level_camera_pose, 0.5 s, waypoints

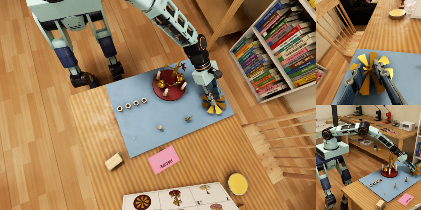R 342 636 224, 55 65 -52, -68 -1 -74, 32. Base. Camera 701, 10 96 28, 99 -10 0
R586659306555565448432499426032 B500500500

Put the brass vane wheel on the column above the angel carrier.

R586660306555565448432499426000
